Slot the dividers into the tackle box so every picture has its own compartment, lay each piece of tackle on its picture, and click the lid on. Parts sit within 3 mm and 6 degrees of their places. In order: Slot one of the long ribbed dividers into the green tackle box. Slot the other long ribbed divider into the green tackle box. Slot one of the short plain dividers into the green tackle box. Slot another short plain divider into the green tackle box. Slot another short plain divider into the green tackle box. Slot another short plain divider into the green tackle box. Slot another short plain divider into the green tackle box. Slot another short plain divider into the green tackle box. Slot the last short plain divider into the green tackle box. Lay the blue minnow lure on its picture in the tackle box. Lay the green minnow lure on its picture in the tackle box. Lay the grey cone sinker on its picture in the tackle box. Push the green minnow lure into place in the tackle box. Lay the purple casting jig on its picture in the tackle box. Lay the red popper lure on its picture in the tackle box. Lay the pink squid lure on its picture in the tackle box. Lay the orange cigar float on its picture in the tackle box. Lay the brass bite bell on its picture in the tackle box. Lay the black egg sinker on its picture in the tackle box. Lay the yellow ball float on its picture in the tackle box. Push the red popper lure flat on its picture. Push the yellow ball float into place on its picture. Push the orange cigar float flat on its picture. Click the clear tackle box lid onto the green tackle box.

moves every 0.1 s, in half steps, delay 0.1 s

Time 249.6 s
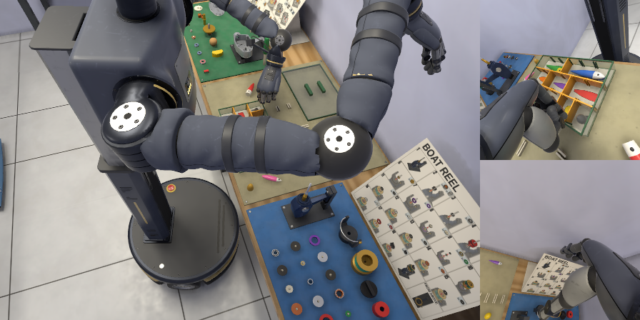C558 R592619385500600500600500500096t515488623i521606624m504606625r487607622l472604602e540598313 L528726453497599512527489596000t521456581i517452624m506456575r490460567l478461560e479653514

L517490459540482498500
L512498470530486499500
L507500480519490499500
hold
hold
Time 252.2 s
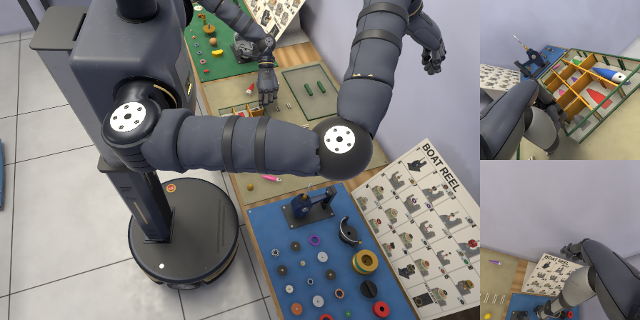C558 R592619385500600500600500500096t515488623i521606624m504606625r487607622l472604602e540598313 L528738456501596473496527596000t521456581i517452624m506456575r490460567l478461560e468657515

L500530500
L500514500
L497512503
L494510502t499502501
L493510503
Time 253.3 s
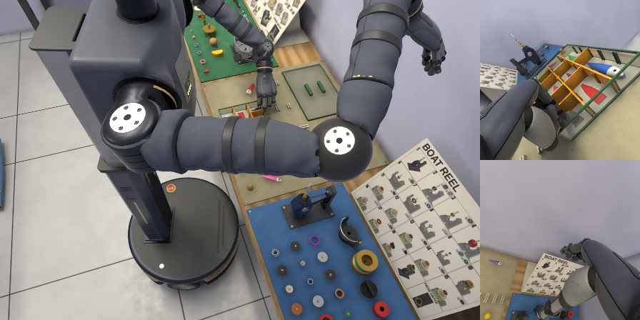C558 R592619385500600500600500500096t515488623i521606624m504606625r487607622l472604602e540598313 L527741456501596474496526596000t521455580i517452624m506456575r490460567l478461560e468658514

L500462504
L498456501t501500500
L499464498502500499500t500498499
L511470496517500504500t500498499
L521476494535502508500
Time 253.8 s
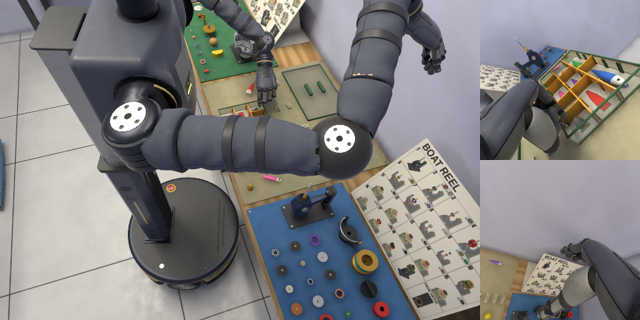C558 R592619385500600500600500500096t515488623i521606624m504606625r487607622l472604602e540598313 L527734456501597474496526596000t521457581i517452624m506456575r490460567l478461560e467653517

L532480494549502511500
L539484496557502510500
L539490496555500509500
L531496497546500508500
L521500499533500507500
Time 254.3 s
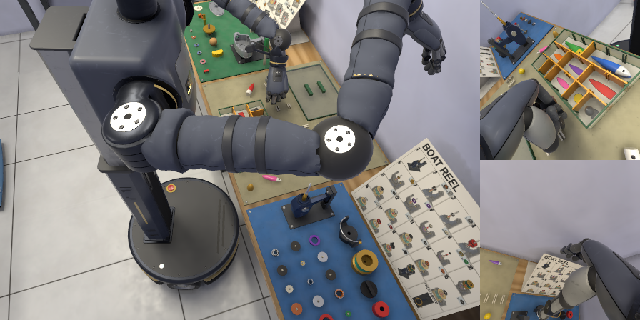C558 R592619385500600500600500500096t515488623i521606624m504606625r487607622l472604602e540598313 L535729457492598516497484599000t521456580i517452624m506456575r490460567l478461560e480653515

L515500501520500503500
L506500500511500500500
L502500499
hold
hold
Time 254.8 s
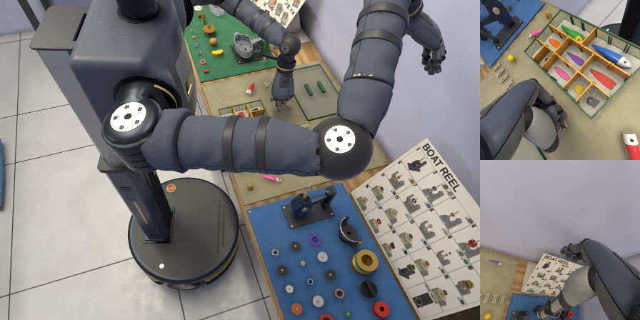C558 R592619385500600500600500500096t515488623i521606624m504606625r487607622l472604602e540598313 L538729457489594533498466594000t521456580i517452624m506456575r490460567l478461560e486656511

L492500501491500499500
L483502500481500496500
L473506502467500493500
L464508501458500490500
L463512503455498487500
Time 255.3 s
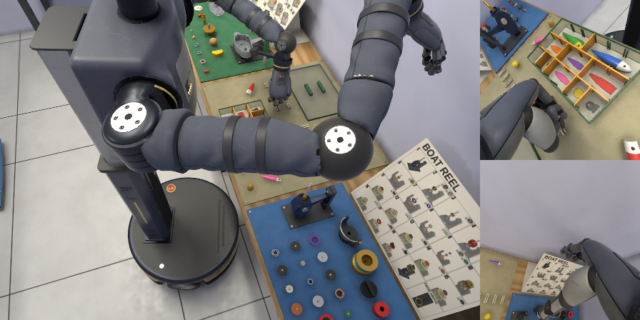C558 R592619385500600500600500500096t515488623i521606624m504606625r487607622l472604602e540598313 L535729457491597521497479598000t521456580i517452624m506456575r490460567l478461560e481654514

L467516502457498488500
L477514502467498491500
L485510501479500495500
L494506500489500498500
hold
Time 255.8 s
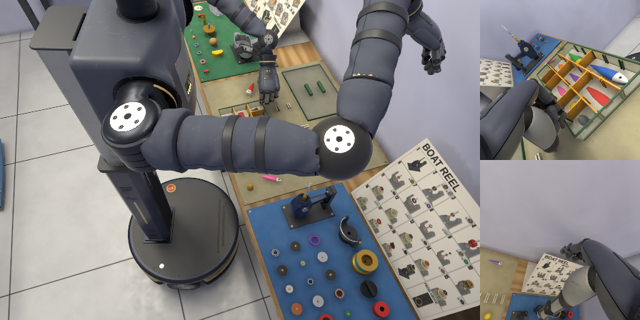C558 R592619385500600500600500500096t515488623i521606624m504606625r487607622l472604602e540598313 L528733456500599487496513599000t521456580i517452624m506456575r490460567l478461560e469650518

hold
hold
L498514501
L496530501502500499500
L496536501
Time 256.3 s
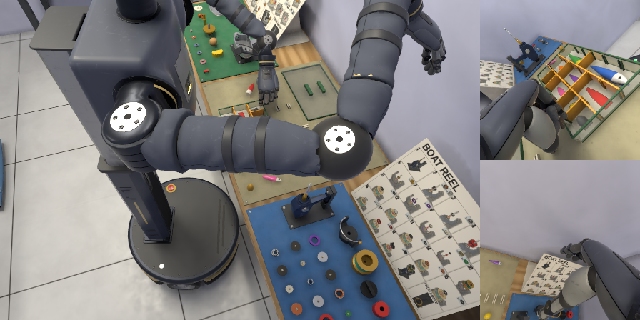C558 R592619385500600500600500500096t515488623i521606624m504606625r487607622l472604602e540598313 L528734456500599486495514599000t521456580i517452624m506456575r490460567l478461560e469651517

L498530501
L500520500e506510493
L500510500e506500498
L498504501
L492502501
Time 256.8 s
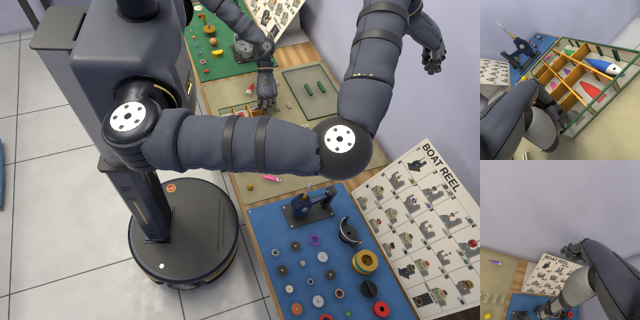C558 R592619385500600500600500500096t515488623i521606624m504606625r487607622l472604602e540598313 L527741456501599487495513599000t521456580i517452624m506456575r490460567l478461560e470654516

L492500501
L494498500
hold
hold
L502496499
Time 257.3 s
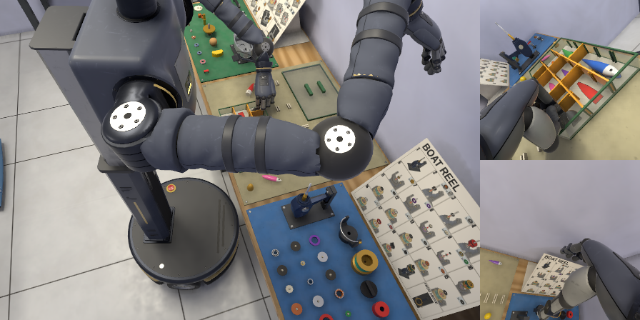C558 R592619385500600500600500500096t515488623i521606624m504606625r487607622l472604602e540598313 L526741456501599487495513599000t521456580i517452624m506456575r490460567l478461560e469654516

L503492501
L503480501
L502468499
L499466498
L502468499503500501500
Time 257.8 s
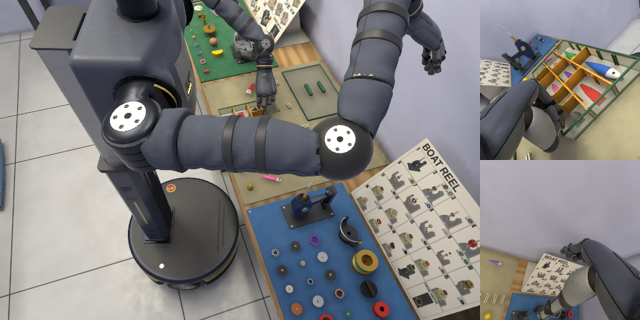C558 R592619385500600500600500500096t515488623i521606624m504606625r487607622l472604602e540598313 L526737456501599487495513599000t521456580i517452624m506456575r490460567l478461560e469651517

L509472496512500504500
L522476496526500507500
L533482496538502511500
L540486498545502513500
L540490498542500510500
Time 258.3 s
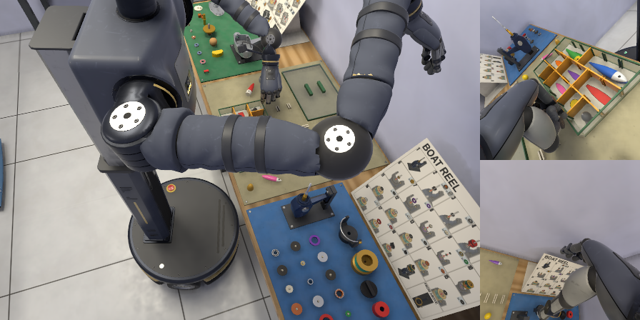C558 R592619385500600500600500500096t515488623i521606624m504606625r487607622l472604602e540598313 L530730456496600504496496600000t521456580i517452624m506456575r490460567l478461560e474649517

L533496498535500508500
L523500500526500505500
L515500499516500503500
L506500500507500502500
L503498501503500501500
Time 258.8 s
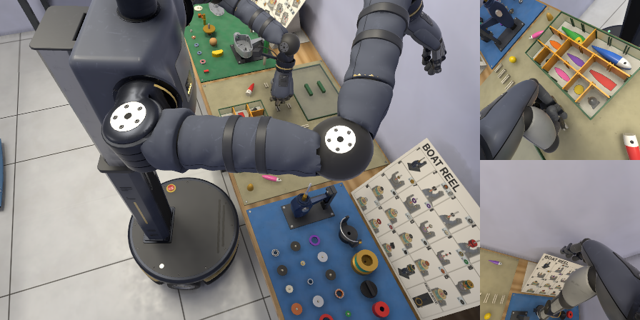C558 R592619385500600500600500500096t515488623i521606624m504606625r487607622l472604602e540598313 L538729457489594532497467594000t521456580i517452624m506456575r490460567l478461560e486655511

L500498500
hold
L497500497
L492500486497498499500
L485500472495494498500
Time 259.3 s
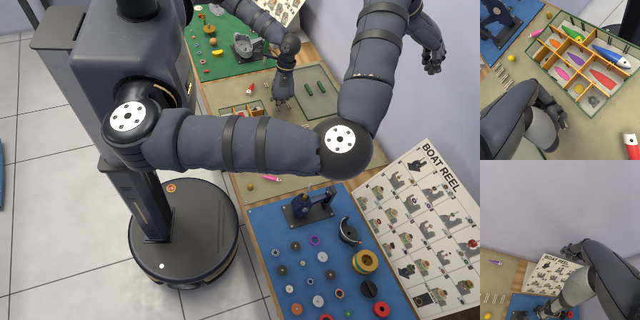C558 R592619385500600500600500500096t515488623i521606624m504606625r487607622l472604602e540598313 L538729457489594533497467594000t521456580i517452624m506456575r490460567l478461560e486655511

L472502449490492495500
L459504430485490495500
L447504411480486493500
L442506398479482491500
L438508393479482489500
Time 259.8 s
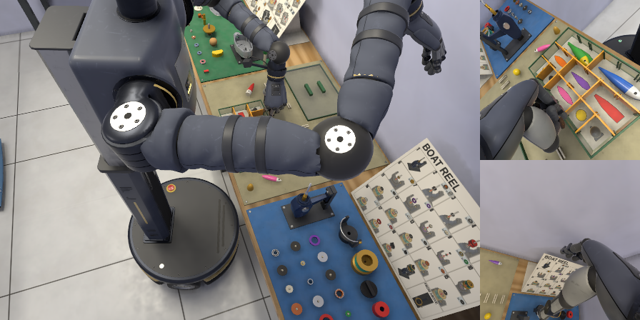C558 R592619385500600500600500500096t515488623i521606624m504606625r487607622l472604602e540598313 L528730439491598520486479597000t521456580i517452624m506456575r490460567l478461560e480660510

L439510395479482489500
L446510407479484491500
L456510425484488491500
L469508447488492492500
L481504467493494494500
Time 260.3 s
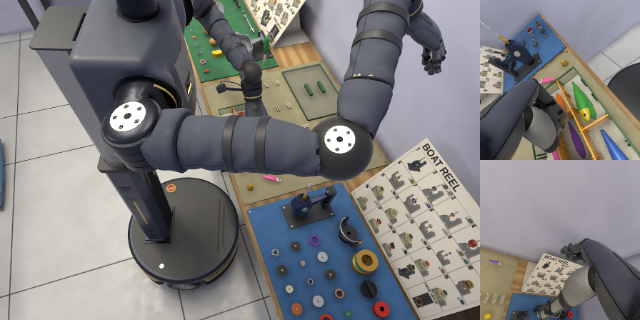C558 R592619385500600500600500500096t515488623i521606624m504606625r487607622l472604602e540598313 L515732415497600503472496596000t521456580i517452624m506456575r490460567l478461560e473669505

L492502484
hold
hold
hold
L497524503498500501500
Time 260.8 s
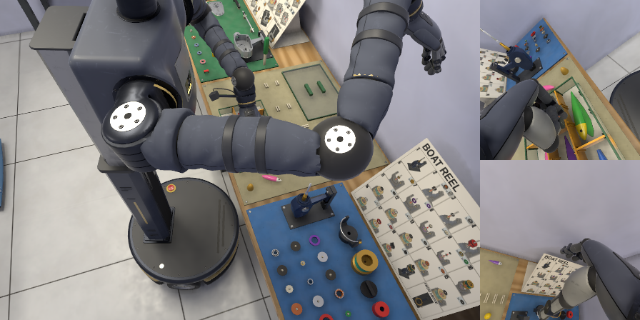C558 R592619385500600500600500500096t515488623i521606624m504606625r487607622l472604602e540598313 L513733411500600500470500595000t521456580i517452624m506456575r490460567l478461560e470672503

L495544504
L496540501
L500522500
L500510500
L500506500
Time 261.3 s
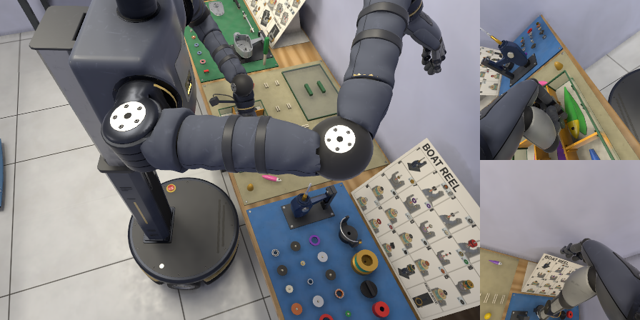C558 R592619385500600500600500500096t515488623i521606624m504606625r487607622l472604602e540598313 L512740411499600499469500595000t521456580i517452624m506456575r490460567l478461560e469673502

L497504499
L493502498
L491502499
L493502498
L493502498
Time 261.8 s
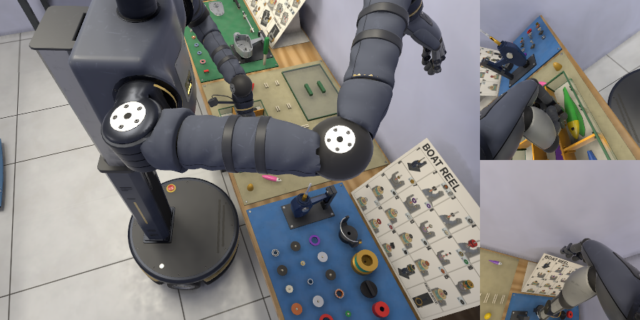C558 R592619385500600500600500500096t515488623i521606624m504606625r487607622l472604602e540598313 L512741411500600499469501595000t521456580i517453624m506456575r490460567l478461560e468673501

L493502498i500498501
hold
hold
hold
hold
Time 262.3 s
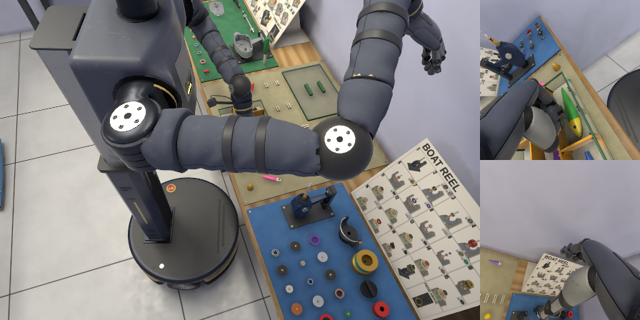C558 R592619385500600500600500500096t515488623i521606624m504606625r487607622l472604602e540598313 L511741410500600500470500595000t521456580i518452625m506456575r490460567l478461560e468674501

L500498500
L502494499
L503492501
L501488502i499500500
L500470500
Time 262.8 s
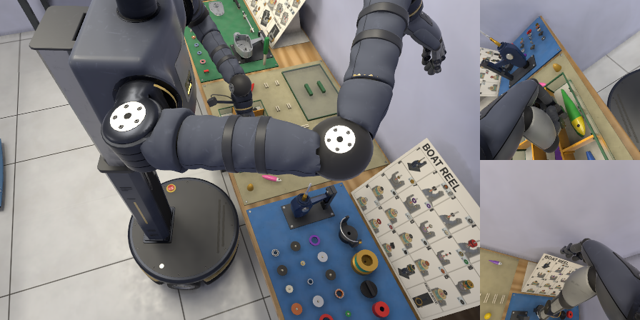C558 R592619385500600500600500500096t515488623i521606624m504606625r487607622l472604602e540598313 L511740411500600499470500595000t521456580i518452625m506456575r490460567l478461560e468673502

L504454499503500501500
L522452496514500510500
L541462495529500519500
L552476495534500521500
L552490495534500521500
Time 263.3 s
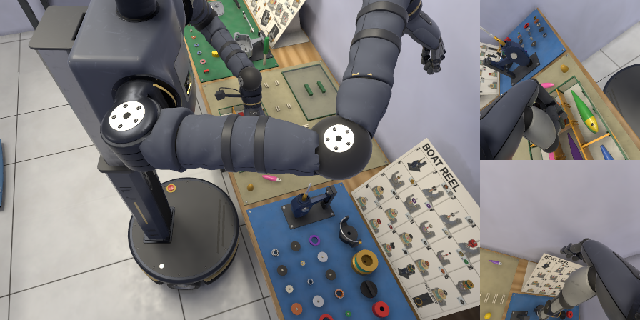C558 R592619385500600500600500500096t515488623i521606624m504606625r487607622l472604602e540598313 L517729411489598516470481594000t521456580i517452625m506456575r490460567l478461560e480676496

L542496497525500516500
L527498498517502511500
hold
L502500499503500501500
hold
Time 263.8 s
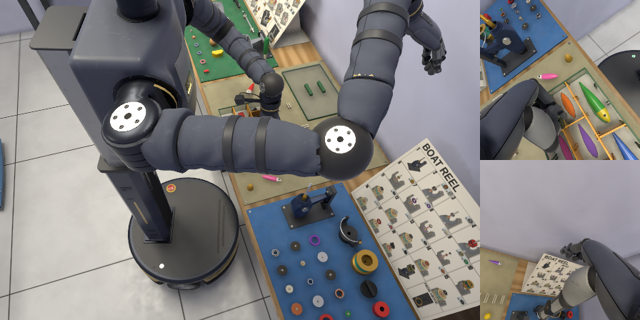C558 R592619385500600500600500500096t515488623i521606624m504606625r487607622l472604602e540598313 L523729411481594529473466590000t521456580i517452625m506456575r490460567l478461560e490678488

hold
L488500502494496496500
L471500507488490492500
L446506514482482486500
L430510518476476481500
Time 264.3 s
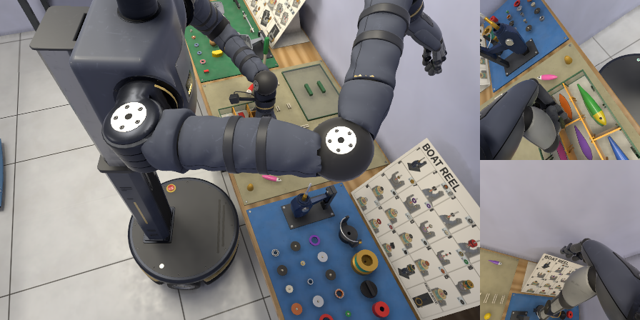C558 R592619385500600500600500500096t515488623i521606624m504606625r487607622l472604602e540598313 L520729411483596523467473590000t521456580i517452625m506456575r490460567l478461560e486678491

L424514520474476478500
L429514516476478477500
L447512512483482483500
L466508506488488490500
L484506502493494494500
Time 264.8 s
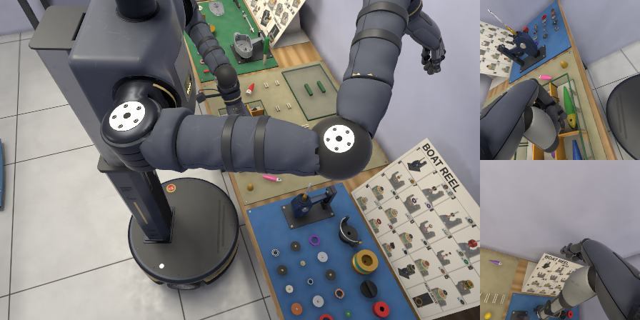C558 R592619385500600500600500500096t515488623i521606624m504606625r487607622l472604602e540598313 L503732415498600502447498585000t521456580i517452625m506456575r490460567l478461560e459670505

hold
hold
hold
L498528501
L498552501502500499500
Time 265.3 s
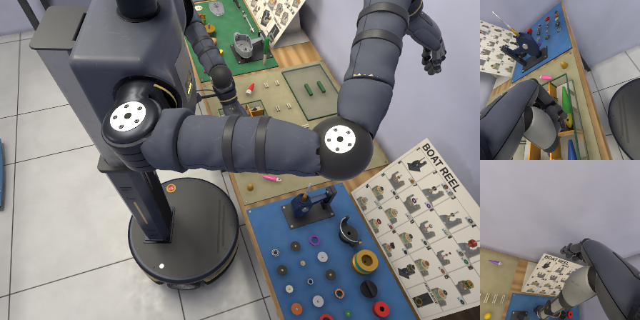C558 R592619385500600500600500500096t515488623i521606624m504606625r487607622l472604602e540598313 L502733415500600500446500584000t521456580i517452625m506456575r490460567l478461560e455669506

L498546501
L498524501
L498512501
L500508500
L503504501
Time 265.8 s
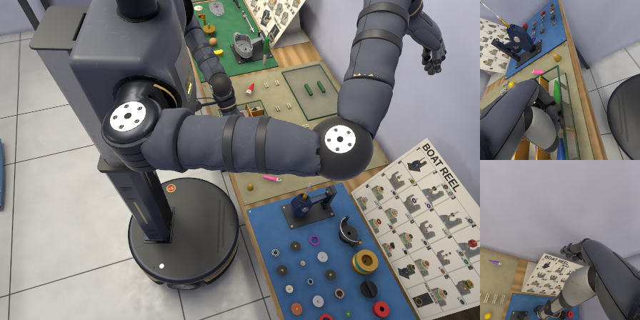C558 R592619385500600500600500500096t515488623i521606624m504606625r487607622l472604602e540598313 L502742415500600500446500584000t521456580i517452625m506456575r490460567l478461560e454671504

hold
L503500501
hold
hold
hold
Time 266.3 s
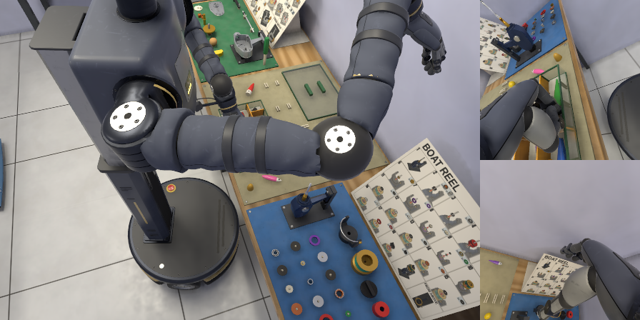C558 R592619385500600500600500500096t515488623i521606624m504606625r487607622l472604602e540598313 L502742415500600500446500584000t521456580i517452625m506456575r490460567l478461560e454671504

L498498501
L497494499
L497486499
L500478500
L500464500
L506450498501500504500
